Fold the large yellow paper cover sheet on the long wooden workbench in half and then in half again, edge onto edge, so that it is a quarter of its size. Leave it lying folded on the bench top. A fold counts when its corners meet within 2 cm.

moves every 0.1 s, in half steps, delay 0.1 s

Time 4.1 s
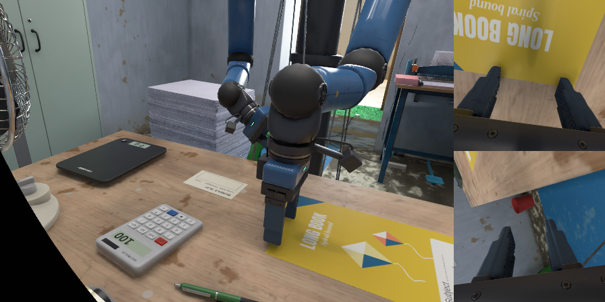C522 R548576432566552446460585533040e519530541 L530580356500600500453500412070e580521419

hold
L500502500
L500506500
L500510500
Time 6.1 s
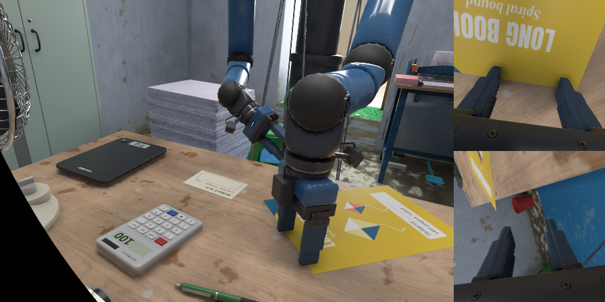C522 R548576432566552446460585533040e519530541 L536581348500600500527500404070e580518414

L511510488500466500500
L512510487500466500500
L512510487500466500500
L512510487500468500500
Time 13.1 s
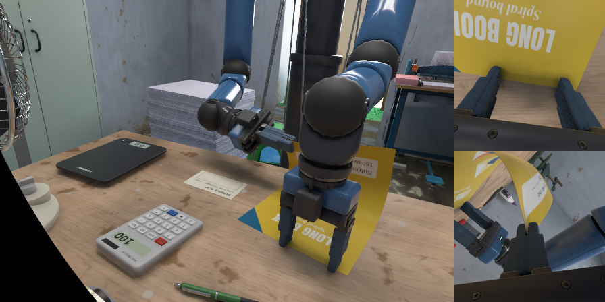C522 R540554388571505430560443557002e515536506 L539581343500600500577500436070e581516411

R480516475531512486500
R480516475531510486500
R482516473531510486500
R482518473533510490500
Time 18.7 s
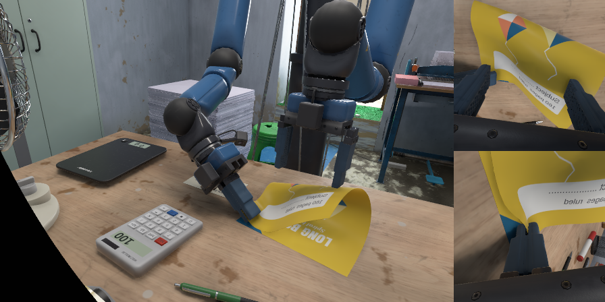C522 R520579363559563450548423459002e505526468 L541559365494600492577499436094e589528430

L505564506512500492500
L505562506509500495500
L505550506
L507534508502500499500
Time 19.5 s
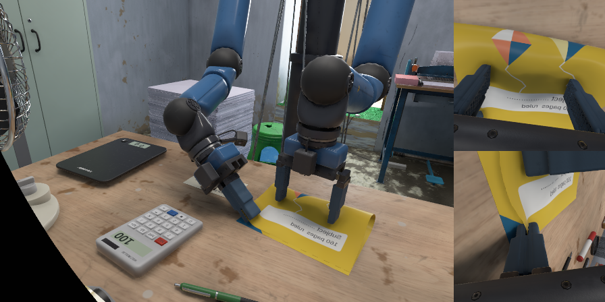C522 R520579363559563450548422459002e505526468 L544577369500600500576500436093e591530432

L524510527
L524510527
L524512527
L522514526
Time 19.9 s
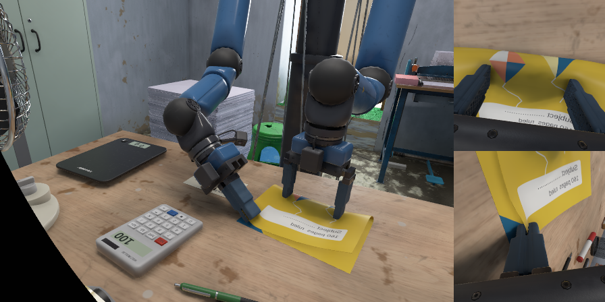C522 R520579363559563450549423459002e505526468 L549579375500600500576500435093e597533439

L517522520
L512530514
L508524506
L507518508
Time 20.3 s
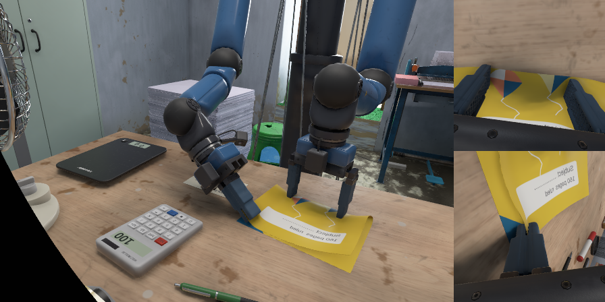C522 R520579363559563450548423459002e505526468 L552581378499600499576500435094e599534442

hold
hold
R500502500500500500513
R500496500
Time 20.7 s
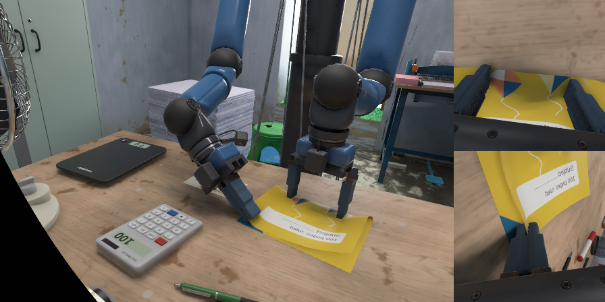C522 R520579363559563450548422459002e505526468 L552581378499600498576500435094e599534442

R500492497500500500500
R499492498
R500496500
R500498500
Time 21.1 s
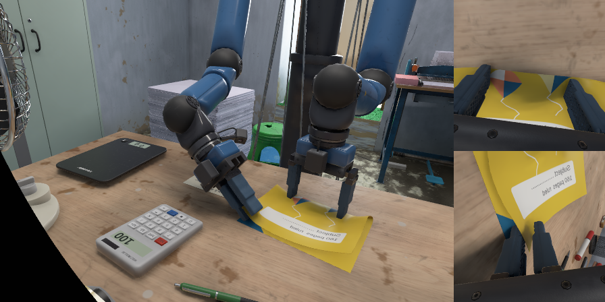C522 R519578363559563450548422459015e505526469 L552581378499600499576500435094e599534442

R492498507
R481498514
R469498525
R458496534
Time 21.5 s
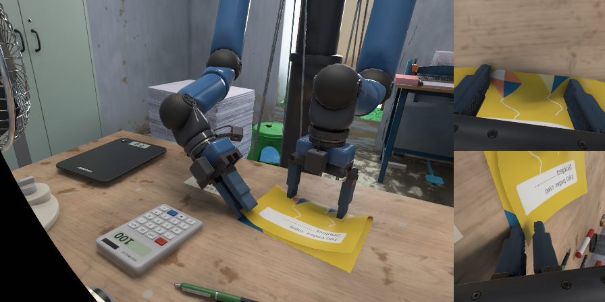C522 R516577366559563450548422459015e504527470 L552581378499600499576500435094e599534442

R456490535 L505514506
R460480533500500500535 L505512506
R459460536
R457440542498500501500
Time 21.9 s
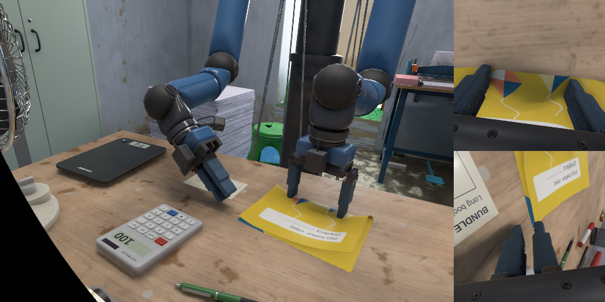C522 R507573374559563450548422459015e502529476 L552581378500600499576500435094e599534442

R470432550488494508500
R485432553476488513500 L505512506503498500500
R498444555467484520500 L505512509503492500500
R507460557460482524500 L503512513504486499500
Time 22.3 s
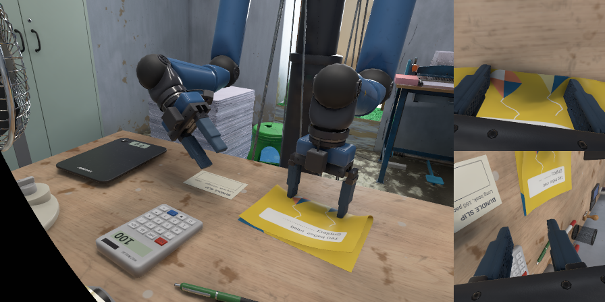C522 R501557387557560444558423476050e505534490 L552581378500600499578499437094e599534443

R513470555459480526500 L500512518504478499500
R512474553457480527500 L496512522503472500500
R512478553456480525500 L494512524503472500500
R512480553456480525500 L497512524503472500500
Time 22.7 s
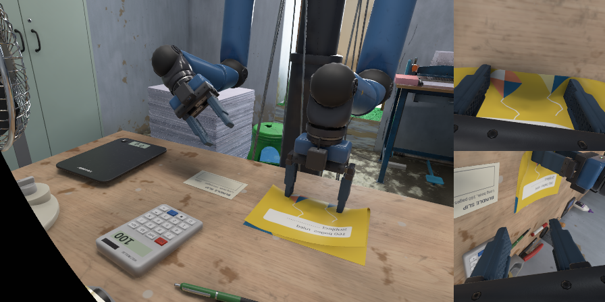C522 R504551400554551433574434510050e513536505 L551581382500600499588499453094e600534444

R513480552457480527500 L497512524503470500500
R515480551457480527500 L497512524504470502500
R518482551458478528500 L496512522504470502500
R518486551460478527500 L494512524503470500500
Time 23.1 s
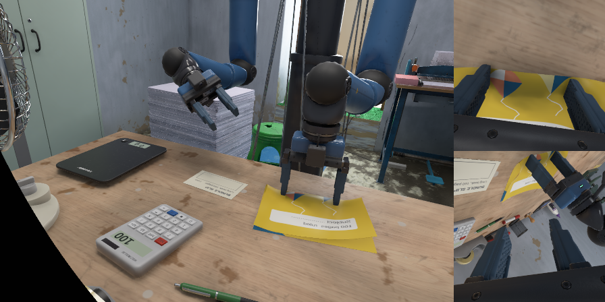C522 R506547410555541427582456537050e520536515 L550581385500600499596500471094e601535446

R522490550461480529500 L494512524503470500500
R526494549461480531500 L497512524504470502500
R529500546461478531500 L495512525504470502500
R532506543462478533500 L495512525504472502500
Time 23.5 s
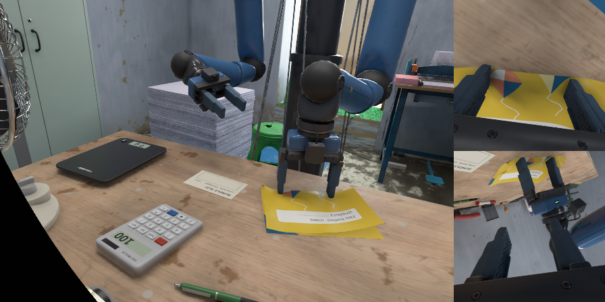C522 R513545423559531426579494561050e531533526 L549581390500600499600500496094e602535449

R537512542465480536500 L496512522503472503500
R541516541466480537500 L496512522501470502500
R546522537468480539500 L495512525503470500500
R549528534470480539500 L495512525503470503500
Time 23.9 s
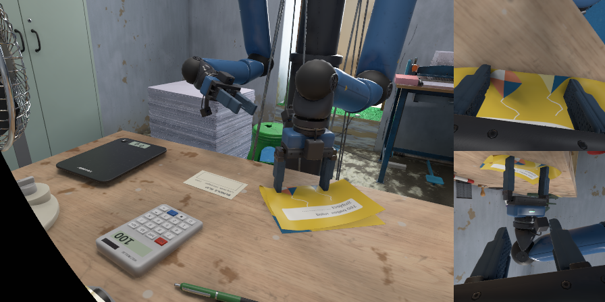C522 R520548431562529427568528568050e537530532 L548581394501600499599499514093e603535450

R552534535472480541500 L496512522503470503500
R555538532470482542500 L496512522503470503500
R555538529470482542500 L496512522503470503500
R553538528472482543500 L494512524501470502500
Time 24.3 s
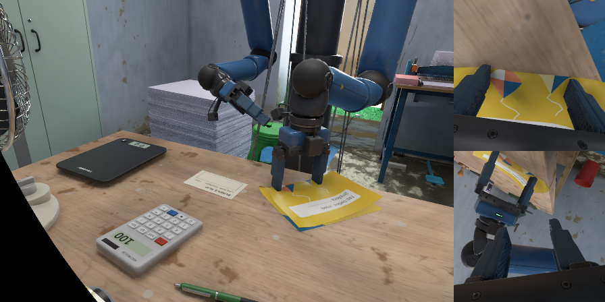C522 R532556439563532429543562566050e541525543 L547581398500600499593500536093e604536452

R552538526473482542500 L494512524501470502500
R551538522472482541500 L496512522503472503500
R549540513472484541500 L496512517503478503500
R547542502473484542500 L498512513501484502500
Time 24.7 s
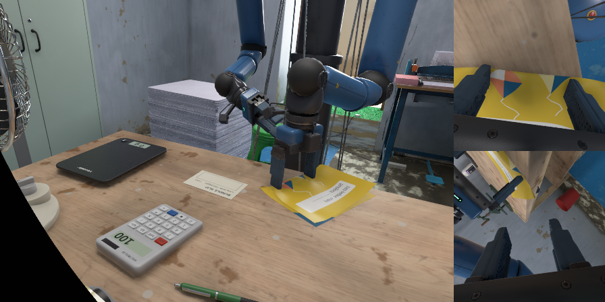C522 R546565444561537430506586551050e527520559 L546581403500600500583500556093e605536454

R540542473475484538500 L498512510
R535540446476486534500
R525532444481490527500
R514522456489494518500
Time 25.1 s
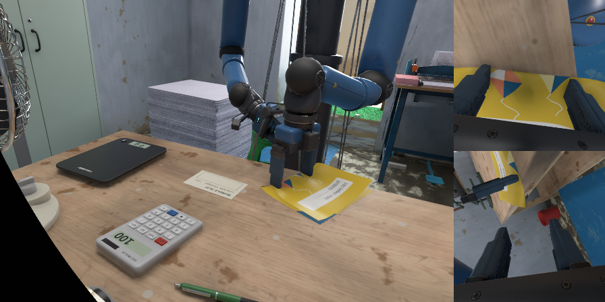C522 R553573437559540430480591536050e511523555 L545581404501600500581500559093e605536454

R506512473497496508500 L501512502500498503500
hold
R500500500500500500500
R498500501
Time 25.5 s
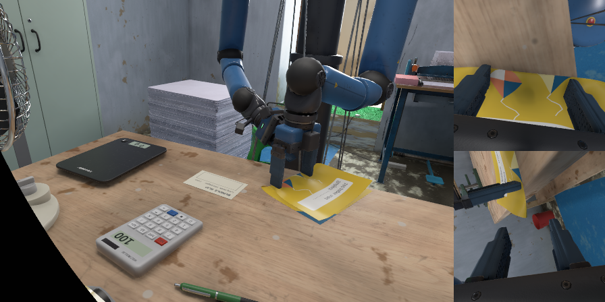C522 R554575432558541430474591532050e509527548 L545581404500600500581500559093e605536454

hold
hold
R505506488
R512512477
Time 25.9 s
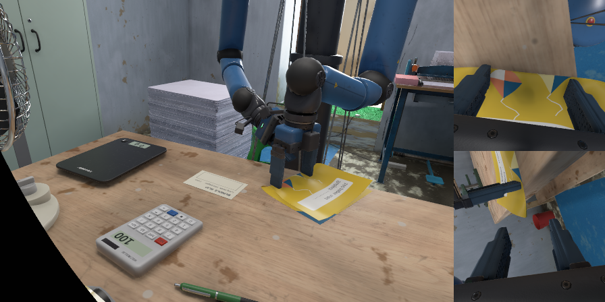C522 R554576432558541430474591532050e509526549 L545581404500600500581500559093e605536454

R518514469
R521518460
R526516456
R527512458
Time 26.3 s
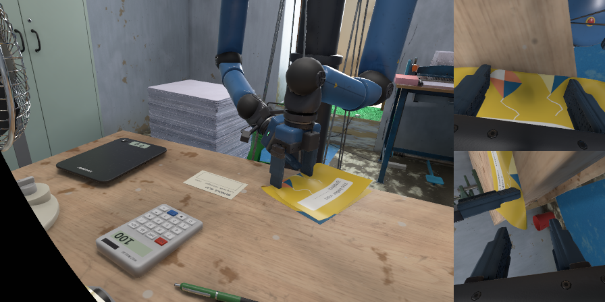C522 R559579425558541430475591532050e508530541 L545581403500600500581500559093e605536454

R525506465
R520502472498500501500
R516500478
R511500485
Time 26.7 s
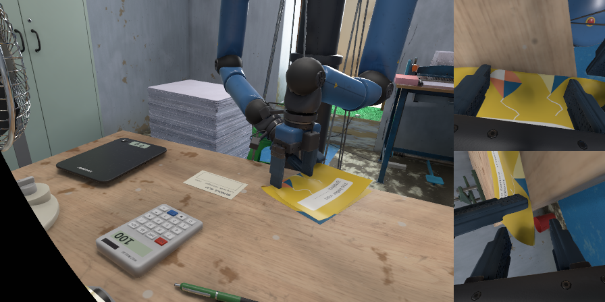C522 R564580417558541429474591531050e508533531 L545581404500600500581500559093e605536454

R505500493
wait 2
R499500498500500500460
R500500497500500500460
R502502499500500500460
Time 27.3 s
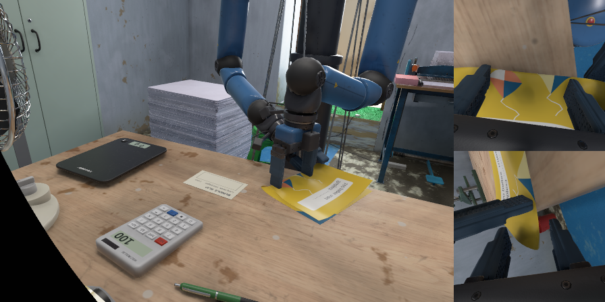C522 R565580416558541429474591531050e508533530 L545581404500600500581500559093e605536454

hold
R500500500502500499466
hold
hold
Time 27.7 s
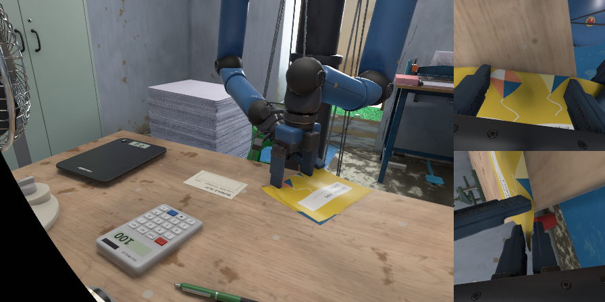C522 R565581416558541429474591532010e508533530 L545581403500600500581500559093e605536454

hold
R499500498
hold
hold
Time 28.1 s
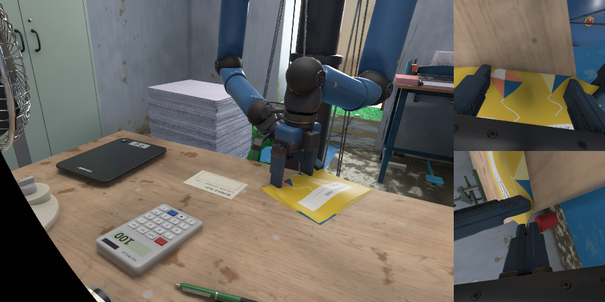C522 R565580416558540429475592531003e508533530 L545581403501600501581499558093e605536454

L500494500
L499474498500502503500
L493458495498512504500
R500504500501500502500 L488446489495522504500
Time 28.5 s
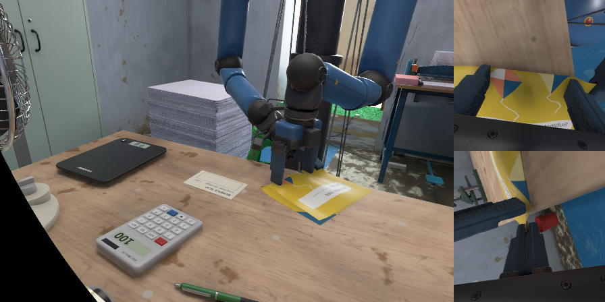C522 R565580416558540429475592531002e508533530 L545578403500600501582499558094e605536454

L485454486494530505500
L485468486494532505500
L485474486494534505500
L484478485495534504500
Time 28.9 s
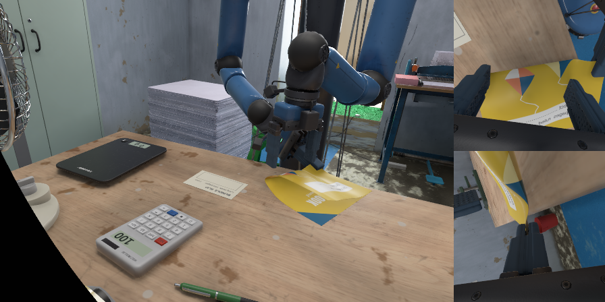C522 R565580416558540429474592531002e508533530 L542568401496600497592504539094e602535452

L485482486494534502500
L487482485494534502460
L488484484494534502460
L491486481493534501460
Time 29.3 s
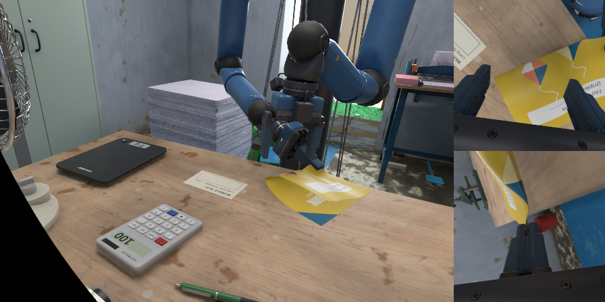C522 R565580416558540429474591531002e508533530 L539563397492600494599508510094e599535449

L494490481494534500500
L496492480496534498462
L496494477497534497500
L497494476497534497500
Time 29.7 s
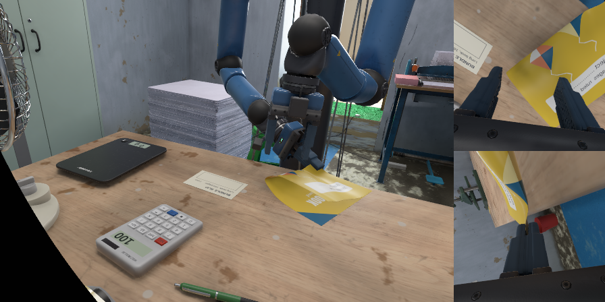C522 R565580416558540429474591531002e508533530 L538561394491599493599508486059e598534447

L499496474497534497500
L499496474496534495500
L500496476495534497500
L500496476496534498500
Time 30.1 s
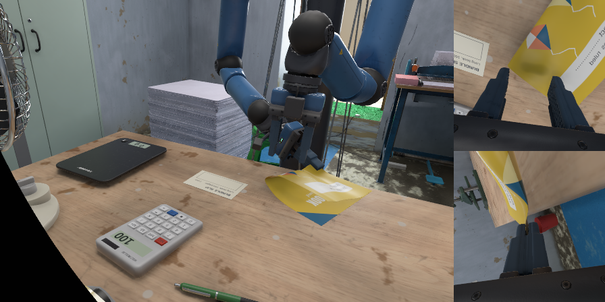C522 R565580416558540429474592531002e508533530 L537560388492599493592505460050e595533443

L500498476499534496500
L499500474500534494500
L501504470500534494500
L505510469502532493500
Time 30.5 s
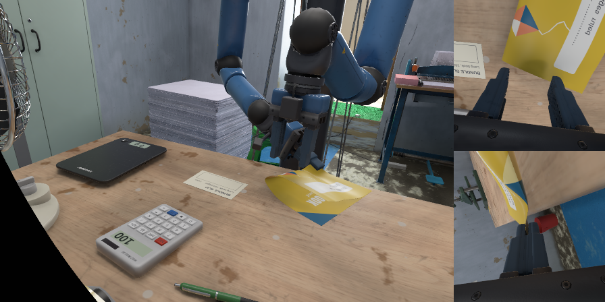C522 R565580416558540429474592531002e508533530 L537560382493600494576501435050e592532438

L512530468503524492500
L519550464506516492500
L522562465508510493500
L522566470506504495500
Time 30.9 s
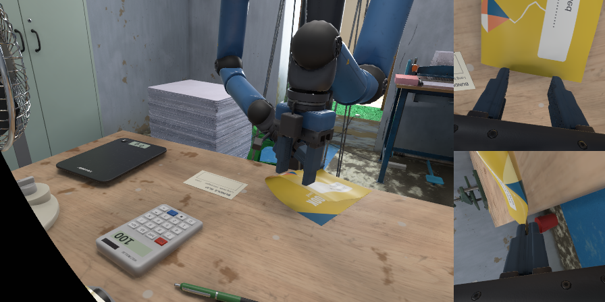C522 R565580416558540429474592531002e508533530 L540567375498600498564500423050e591530435

L517558483
L508544491
L503532497
L502522499
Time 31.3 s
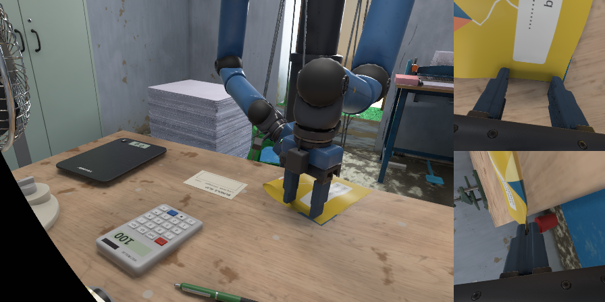C522 R565580416558540429474592531002e508533530 L543579371500600501563501422050e591530433

L502512499
L502510499500498500497
L502510499500498500509
L500510500500500500500
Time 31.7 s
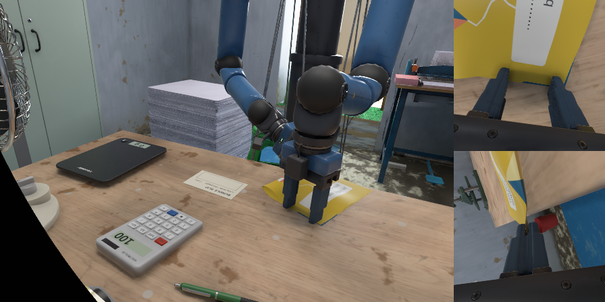C522 R565580416558540429474592531002e508533530 L543581371500600501563500422050e591530433

L500510500500500500490
hold
hold
hold
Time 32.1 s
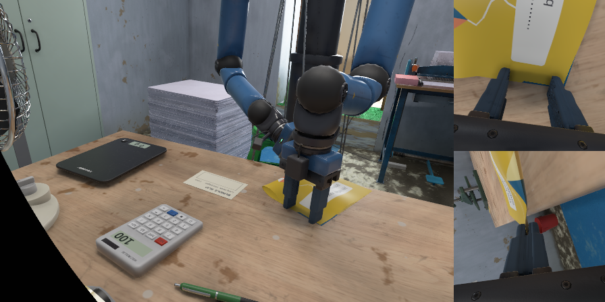C522 R565580416558540429474592531002e508533530 L543581370500600500563500423043e591530433

L501510502500500500508
hold
hold
hold
R498494501505500493500
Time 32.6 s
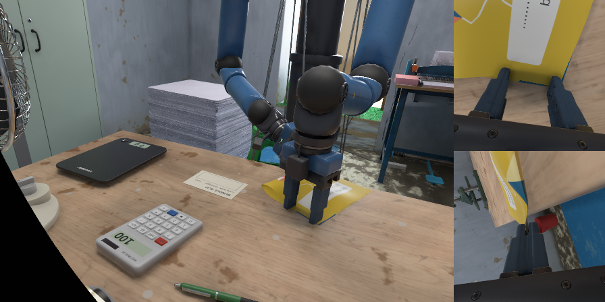C522 R565580416558540429474592531002e508533530 L543581370500600500563500422049e591530433

R497482500507500483500
R496470498507500475500
R495460497506500468500
R493458495508502467500
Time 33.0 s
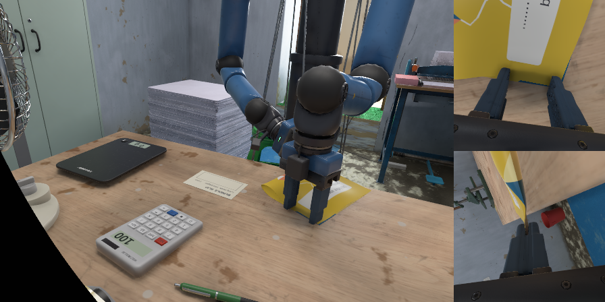C522 R564575416563535430488593535002e510533531 L543581370500600500563500423049e591530433

R495460494509504465500
R493462492508504464500
R491464492507504465500
R489466491508506467500
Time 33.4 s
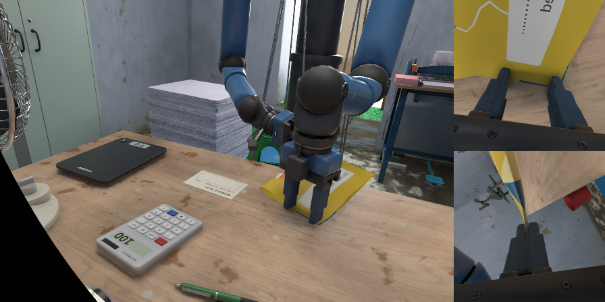C522 R563567415568523430511591541002e511533532 L543581370500600500563500423049e591530433

R488468489511506467500
R487472488512506465500
R487474488514506467500
R487476488516504470500
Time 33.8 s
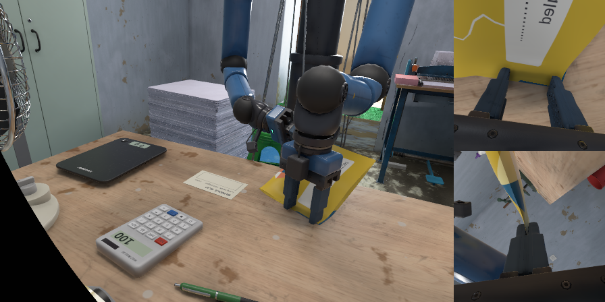C522 R560560412568510428538579547002e513533531 L543581370500600500563500423049e591530433

R487478488519502470500
R484482488520502472500
R484484488520504472500
R485486486520504472500
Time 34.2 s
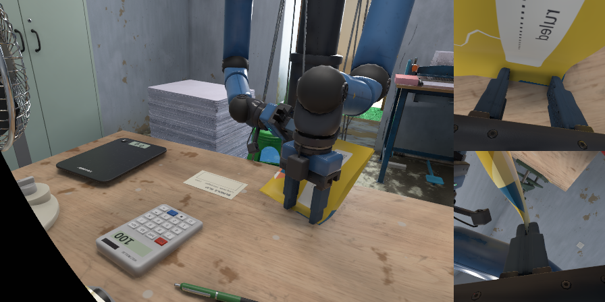C522 R557556410569506427553564555002e514533530 L543581370500600500563500423049e591530433

R484488485520502472500
R484492485522502470500
R485496486522504470500
R487500488522504473500
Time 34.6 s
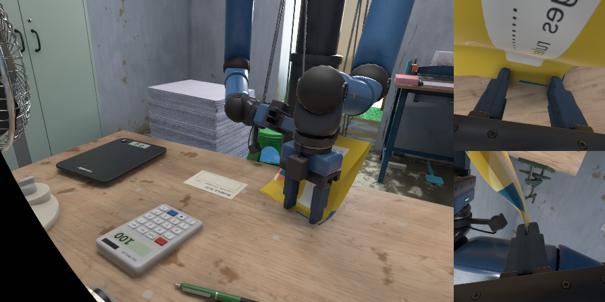C522 R554553407568502427566541563002e515534528 L543581370500600500563500423049e591530433

R487502488522504473500
R487502488522502473500
R488500486523502472500
R487500485523504472500
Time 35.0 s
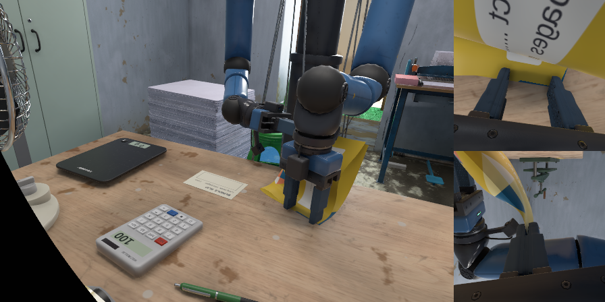C522 R551553405567500425574511566002e516534526 L543581370500600500563500423049e591530433

R485502486522504473500
R487502488522504473500
R488502486523504475500
R488504486523506475500
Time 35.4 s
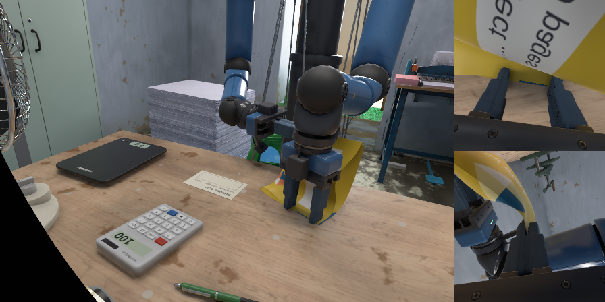C522 R549553403565499424575487564002e516535525 L543581370500600500563500423049e591530433

R487504488524510476500
R487504488526512478500
R487506488524514479500
R487510488524514479500
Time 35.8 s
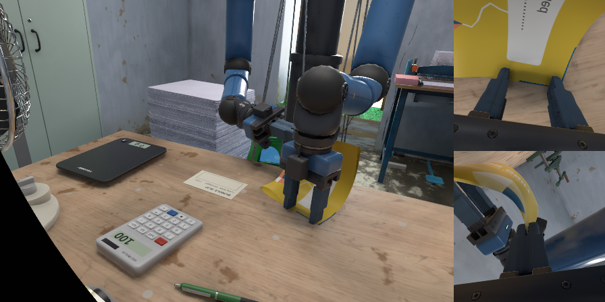C522 R546553400560502420574462555002e516535525 L543581370500600500563500423049e591530433

R488512486527514479500
R487512485527514479500
R487514488527514482500
R487516488528512483500
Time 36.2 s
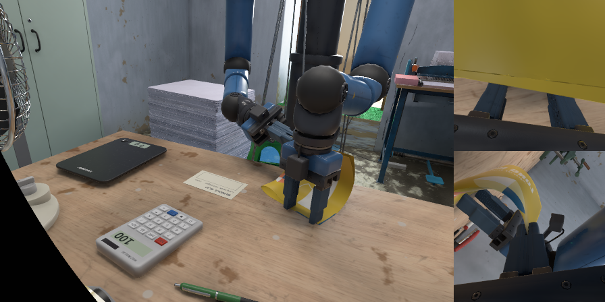C522 R543556397551511415571439535002e516534526 L543581370500600500563500423049e591530433

R487516488530512482500
R487516488530512482500
R489516488531510484500
R491516489531508484500
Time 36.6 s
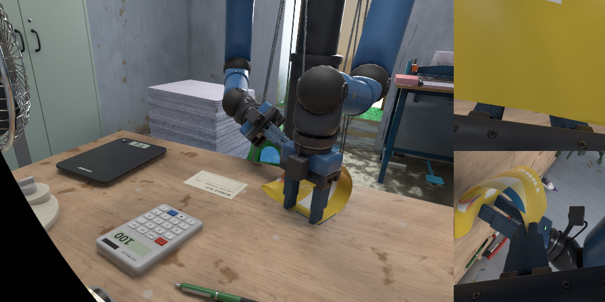C522 R540559395546523415564424514002e516535524 L543581370500600500563500422049e591530433

R488516489532508482500
R488518489534508484500
R488520489534508487500
R489520488534508487500
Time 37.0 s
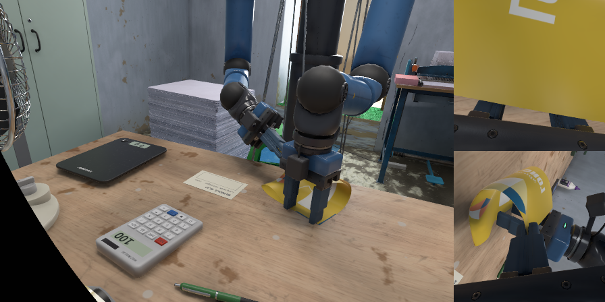C522 R538563393546538419554416491002e516535519 L543581370500600500563500422049e591530433

R491520489534506487500
R489524491533506490500
R488528489534506494500
R487534488536504495500
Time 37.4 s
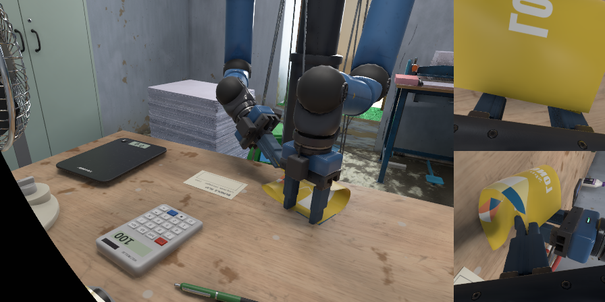C522 R536567392546551427546416471002e516536514 L543581370500600500563500422049e591530433

R487540488533504495500
R485546489523504496500
R488546492513502497500
R493538495506502498500
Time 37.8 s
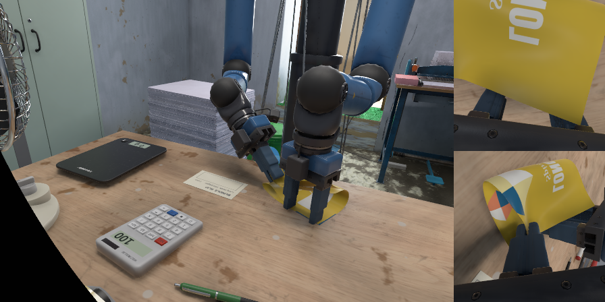C522 R534575389548563439541422452003e515536504 L543581370500600500563500423049e591530433

R496528495
R497518497
hold
hold
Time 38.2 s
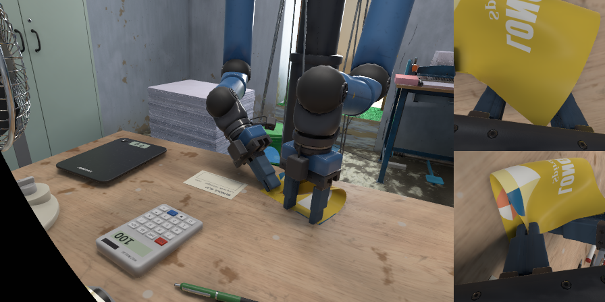C522 R533579389550563440539422451003e514536503 L543581370500600500563500423049e591530433

L492494497
L481478487502500499540
L464468471500500500540
L450462461501500502540
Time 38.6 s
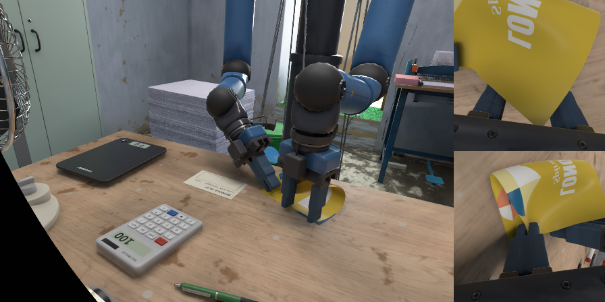C522 R533579389550563440539422451002e514536503 L541579369500600500563500423050e590529431

L458444473497500503540
L476428491494500505536
L496426514491500508500
L515434532491500508500
